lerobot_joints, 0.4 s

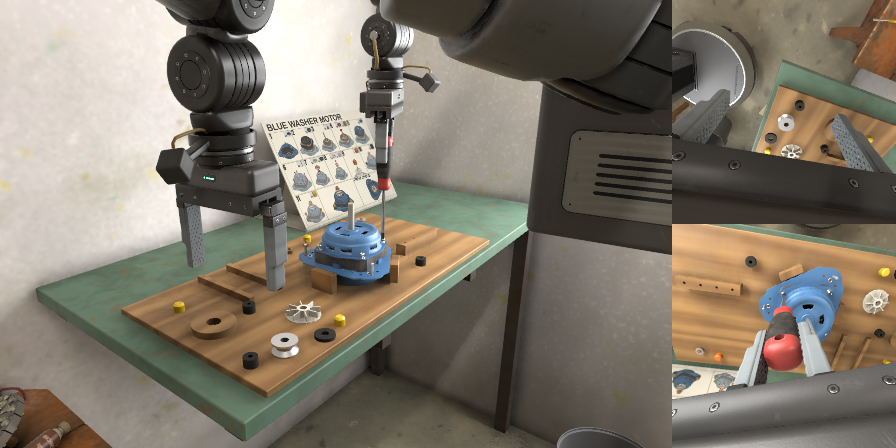R joints 116 27 -112 117 -71 16 164, 470 -188 251, 1 0 -100, -26 97 0, 31. L joints 112 41 -114 130 -72 7 86, 420 271 205, 0 0 -100, 100 1 0, 110. Torso joints 767. Base. Camera 39 647 430, 51 -80 -32, -84 -54 -1
{"right_j1.pos": 116.5, "right_j2.pos": 26.8, "right_j3.pos": -112.2, "right_j4.pos": 117.0, "right_j5.pos": -70.8, "right_j6.pos": 16.1, "right_j7.pos": 163.6, "right_grip.pos": 28, "left_j1.pos": 112.4, "left_j2.pos": 41.3, "left_j3.pos": -114.3, "left_j4.pos": 129.6, "left_j5.pos": -72.3, "left_j6.pos": 7.1, "left_j7.pos": 86.1, "left_grip.pos": 100, "t1.pos": 766.7, "forward.pos": 0.0, "left.pos": 0.0, "turn_left.pos": 0.0}

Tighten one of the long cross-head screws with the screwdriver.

{"right_j1.pos": 117.2, "right_j2.pos": 26.9, "right_j3.pos": -112.5, "right_j4.pos": 117.1, "right_j5.pos": -70.4, "right_j6.pos": 16.7, "right_j7.pos": 139.1, "right_grip.pos": 0, "left_j1.pos": 112.4, "left_j2.pos": 41.3, "left_j3.pos": -114.3, "left_j4.pos": 129.6, "left_j5.pos": -72.3, "left_j6.pos": 7.2, "left_j7.pos": 86.1, "left_grip.pos": 100, "t1.pos": 766.7, "forward.pos": 0.0, "left.pos": 0.0, "turn_left.pos": 0.0}
